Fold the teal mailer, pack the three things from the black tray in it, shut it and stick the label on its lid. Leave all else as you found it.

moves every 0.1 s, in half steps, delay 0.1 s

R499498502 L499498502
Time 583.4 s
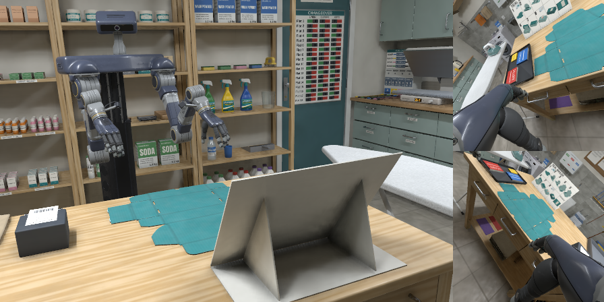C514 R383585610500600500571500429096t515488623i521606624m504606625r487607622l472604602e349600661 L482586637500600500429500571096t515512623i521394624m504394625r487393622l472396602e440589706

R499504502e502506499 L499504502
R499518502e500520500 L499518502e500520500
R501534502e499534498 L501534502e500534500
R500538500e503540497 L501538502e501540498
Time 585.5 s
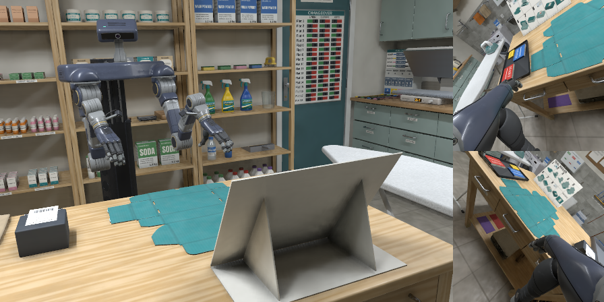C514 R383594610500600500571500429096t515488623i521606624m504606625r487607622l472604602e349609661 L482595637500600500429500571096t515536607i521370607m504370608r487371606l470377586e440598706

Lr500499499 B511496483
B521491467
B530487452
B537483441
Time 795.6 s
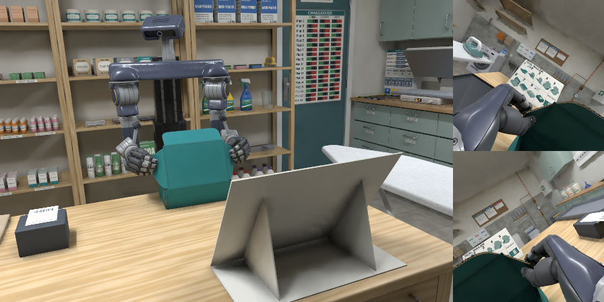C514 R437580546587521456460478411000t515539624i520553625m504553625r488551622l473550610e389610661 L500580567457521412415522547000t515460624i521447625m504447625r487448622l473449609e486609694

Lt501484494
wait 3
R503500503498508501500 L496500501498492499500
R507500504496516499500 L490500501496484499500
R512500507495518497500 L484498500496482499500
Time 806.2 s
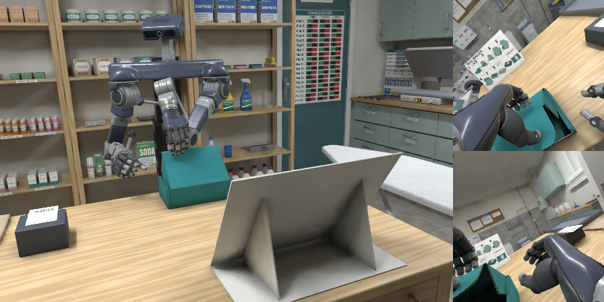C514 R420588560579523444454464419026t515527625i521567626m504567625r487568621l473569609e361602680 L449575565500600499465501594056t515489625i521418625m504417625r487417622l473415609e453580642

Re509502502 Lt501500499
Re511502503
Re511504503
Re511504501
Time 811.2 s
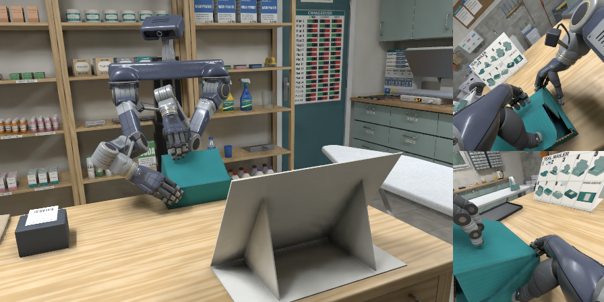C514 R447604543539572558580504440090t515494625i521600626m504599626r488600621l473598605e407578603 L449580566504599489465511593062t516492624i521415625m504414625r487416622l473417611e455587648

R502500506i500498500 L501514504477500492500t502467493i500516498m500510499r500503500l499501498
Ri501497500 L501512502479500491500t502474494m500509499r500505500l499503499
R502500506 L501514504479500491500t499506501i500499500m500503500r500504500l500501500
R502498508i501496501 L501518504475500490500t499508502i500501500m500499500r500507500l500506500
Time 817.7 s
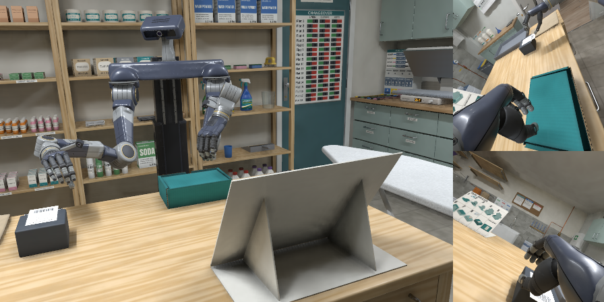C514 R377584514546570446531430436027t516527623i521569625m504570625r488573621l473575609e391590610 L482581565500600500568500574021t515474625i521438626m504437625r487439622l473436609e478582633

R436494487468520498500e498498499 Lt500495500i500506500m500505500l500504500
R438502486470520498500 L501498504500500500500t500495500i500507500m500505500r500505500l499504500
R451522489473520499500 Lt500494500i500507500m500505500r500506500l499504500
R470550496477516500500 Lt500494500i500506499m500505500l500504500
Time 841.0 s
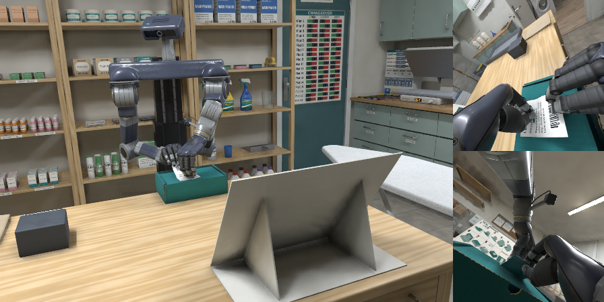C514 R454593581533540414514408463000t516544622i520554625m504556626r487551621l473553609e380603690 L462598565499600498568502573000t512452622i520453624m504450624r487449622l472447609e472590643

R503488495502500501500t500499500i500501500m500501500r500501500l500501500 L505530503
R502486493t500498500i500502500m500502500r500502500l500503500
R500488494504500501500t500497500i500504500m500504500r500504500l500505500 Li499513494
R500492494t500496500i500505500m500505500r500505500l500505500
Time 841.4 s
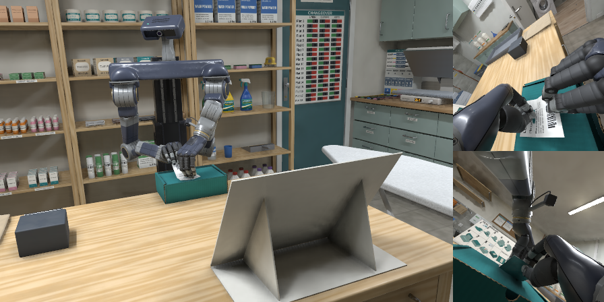C514 R455591580533541415515409462000t516542623i521555625m504556625r487552621l473554609e381603690 L462598565499600498568502573000t512452622i520453624m504450624r487449622l472447609e472591643

Rt499489500i500509500m500509500r500513500l499513500
Rt498486501l499511500
Rt498485501i500506500r500509500l500509500
Rt498488501r500504500
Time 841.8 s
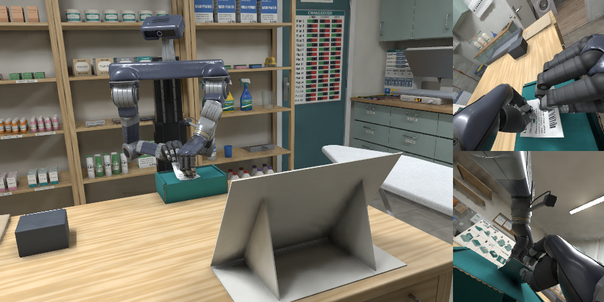C514 R455590580533542415515409461017t517532623i521564625m504565625r487563621l472565609e383603691 L462598565499600498568502573000t513452622i521453624m504450624r487449622l472447609e472591643

R499500498t497492501
hold
Rt497499501
Rt498501500
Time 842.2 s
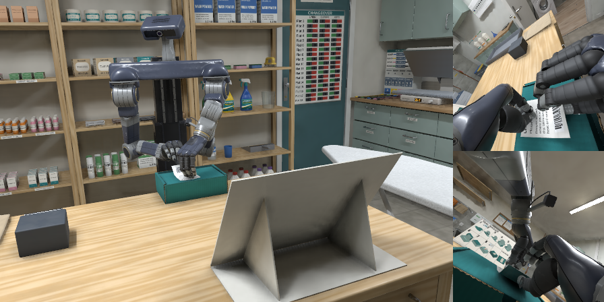C514 R455590580533542415515409461031t516520624i521566625m504567625r487567621l473568609e383603691 L462598565499600498568502573000t513452622i521453624m504450624r487449622l472447609e472591643

Rt498503500
Rt498504500
R499500502501500502500t497504500
R496500507t497504500
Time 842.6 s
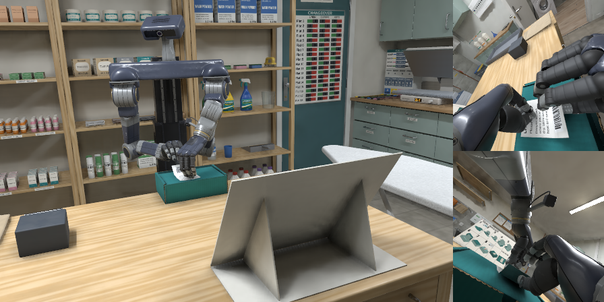C514 R455590580533542415515409461029t515522625i521566625m504567625r487567621l473568609e383603691 L462598565499600498568502573000t513452622i521453624m504450624r487449622l472447609e472591643

R496500509
R496500509t499502500
R496502509t502502500
R498502509
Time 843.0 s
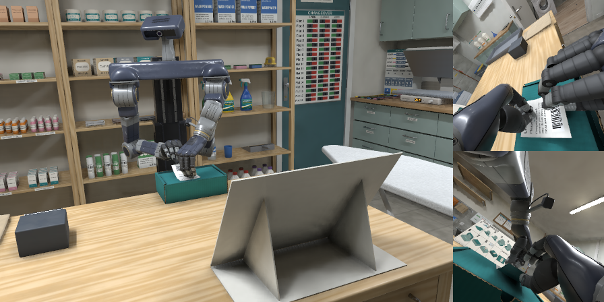C514 R454590582532543415515410460025t513526625i521566625m504567625r487567621l473568609e382602693 L462598565499600498568502573000t513452622i521454624m504450624r487449622l472447609e472591643

R498500507
R496500507
R496502507
R496502507
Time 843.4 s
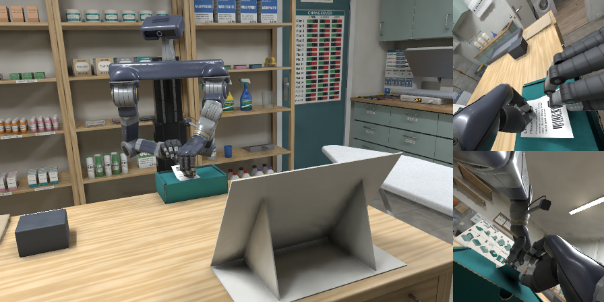C514 R453590584532543415515410460024t515528625i521566625m504567625r487567621l473568609e381601695 L462598565499600498568502573000t513452622i521454624m504450624r487449622l472447609e472591643

R496502507
R496502509
R498502507
R501500502
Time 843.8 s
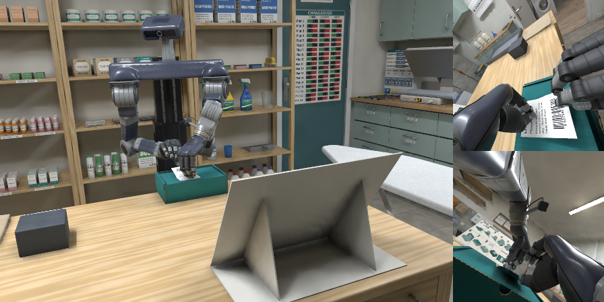C514 R451590586532543415515409460024t515528625i521566625m504567625r487567621l473568609e379600697 L462598565499600498568502573000t513452622i521454624m504450624r487449622l472447609e472591643

hold
hold
hold
R476504517505500503500 L503512503
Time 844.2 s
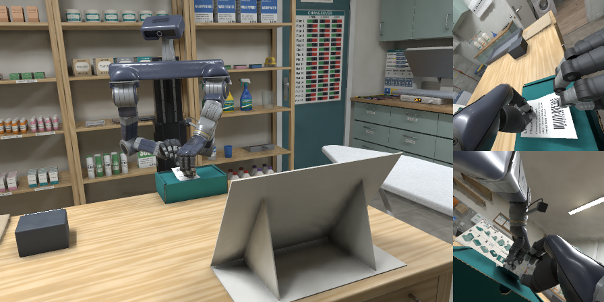C514 R451590587532543415515409460024t515528625i521566625m504567625r487567621l473568609e379600697 L462598565499600498568502573000t513452622i521454624m504450624r487449622l472447609e472591643

R452506536512500505500t500502500i500498501m500498500r500498500l499498500 L502494508
R444508547521498507500t500505499i500499500 L499480519
R450510545523496508500t500501500i500498500 L494470531
R469506531516498506500 L490484538t506479489
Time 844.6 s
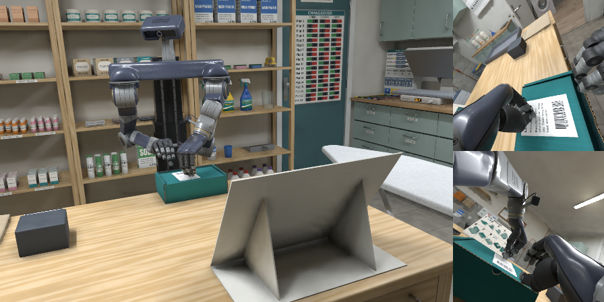C514 R442592594531553421520415451020t515530624i521565625m504565625r487565621l472567609e374592708 L462595567500600500568500573000t512451621i521453624m504449625r487449622l472447609e472590643

L489508536
L493526521
L497532505
L498530501
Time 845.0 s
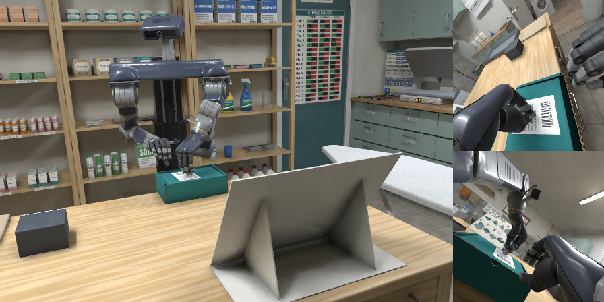C514 R439593596530558424522418447020t515529625i521564625m504565625r487565621l472567609e375587714 L460597572500600500568500573000t512451621i521453624m504449625r487449622l472447609e471593647

L499528502t506478488
hold
L501526502
L499510504e492500500
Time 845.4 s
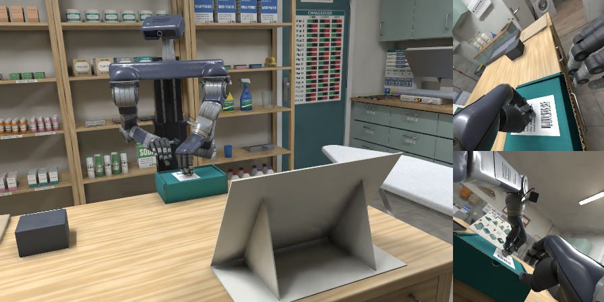C514 R439593597530557424521418447020t515529625i521564625m504565625r487565621l472567609e375586714 L460598572499600498568502573000t513451622i521453624m504450624r487449622l472447609e472594648

L496492509
L490478524
L485472537t506479489
L485488542
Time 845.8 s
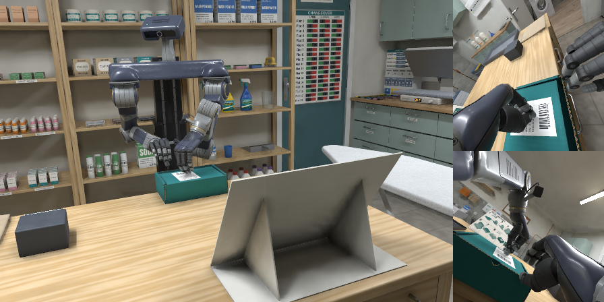C514 R439593596530558424521418447020t515529625i521564625m504565625r487565621l472567609e375587714 L458595575500600500568500573000t512451621i521453624m504449625r487449622l472447609e470594648

L485508537
L493524521
L500532506
L500530500
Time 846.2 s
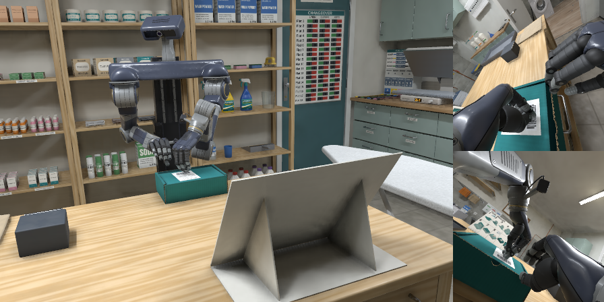C514 R439593596530557424521418447020t515529625i521564625m504565625r487565621l472567609e375587714 L456598581500600500568500573000t512451621i521453624m504449625r487449622l472447609e470597653

L501526502t506479488
hold
L502526501
hold
hold
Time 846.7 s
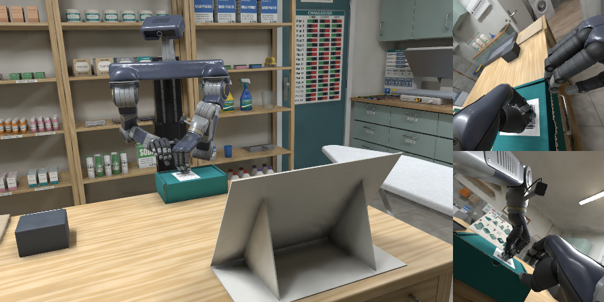C514 R439593597530557424521418447020t515529625i521564625m504565625r487565621l472567609e375587714 L456598581499600498568502573000t513451621i521454624m504450624r487449622l472447609e470598655

hold
L501512502
L501498502
L501482502
L501462504
L512432507498496501500
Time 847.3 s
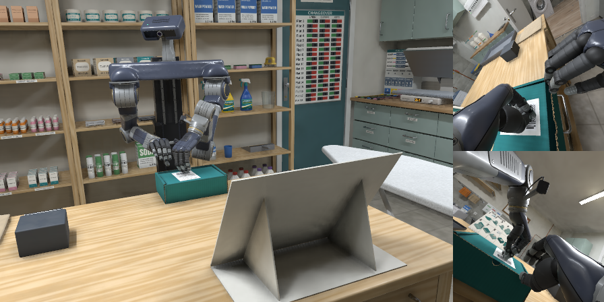C514 R439593596530558424522418447020t515529625i521564625m504565625r487565621l472567609e375587714 L456597581500600500568500573000t513451621i521453624m504449625r487449622l472447609e470597653

R499500504t500505500i500497500m500495500r500496500l500495500 L525418510497492503500t506479489i499512494
R504510505t500506500i500496500l500494500 L532438512497492503500t504492495i500500499m500500498r499493501l499493501e494474471
R508520506t500506500i500496500m500495500r500495500 L533466514499494502500t503517503i501483502m500485501r500483501l498484502
R508524508t500506500i500496500m500494500r500495500l500494500 L531478514498496501500t503528504i501472502m500476500r500472501l500475501
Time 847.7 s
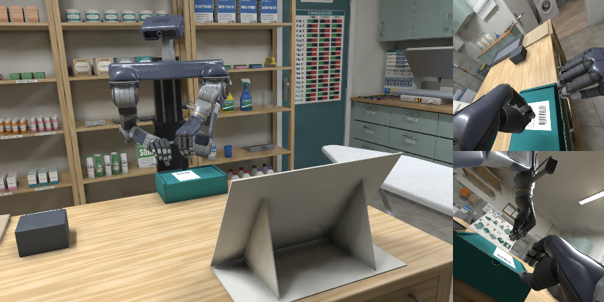C514 R439594597531557424521418447014t515533625i521562625m504561626r487562621l472563609e374587713 L460583582498600498565503576000t511451621i519453624m504448625r487448622l472446609e469592646

R508522508t500506500i500496500m500495500r500495500l500494500 L532476512498496501500t502534504i501472501m500479501r501480500l500481500e540502487
R511524509t500506499i500495500m500494499r500495500l500494500 L540478516498496501500t501524502i500482500m500487500r501490499l501490499e598512487
R518532512t500506499i500495500m500494499r500495500l500495500 L557480526499494502500t501512500i500492499m500492500r500495498l501494499e636514496
R524538512i500495500m500495500r500495500 L571480532499492504500r500497499l501496499e636506506
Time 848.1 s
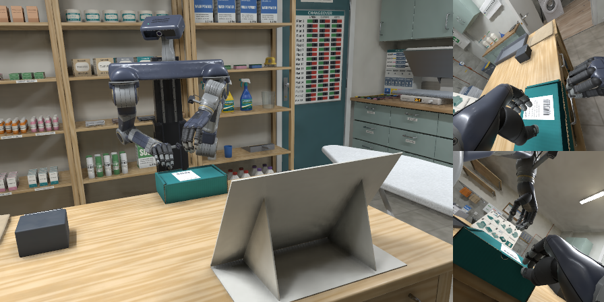C514 R441599598531557424521418447002t515539625i521557625m504555625r487556621l472556609e371588711 L468577585498600496562504578042t514481625i521424626m504425626r488423623l472422610e479592643

R536534511t500502500i500495500r500496500 L580476536497492505500e627498515
R546528510t500503499i500498499m499500500 L583474537497490503500i500499500e614492522
R541518505t501509497i500495498m500499499 L569478533497492503500e587490524
R530510502t502515495i500493497m500497498 L548484524499494502500e557492519
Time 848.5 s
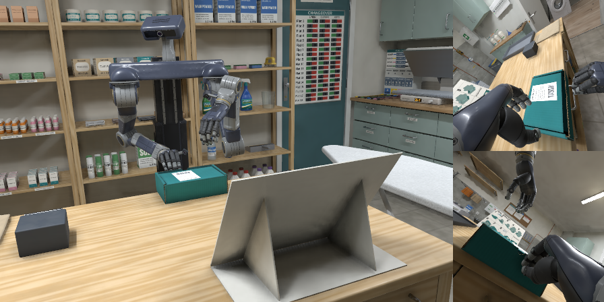C514 R449606600530557424521418447000t515542625i521553626m504551626r487551622l472553609e373591708 L485572592496600494557507582050t515486625i521421625m504420626r488420622l473418609e507592646

R515504500t502515495 L525490514e530494510
Ri499492497
L498500501500500500500
hold
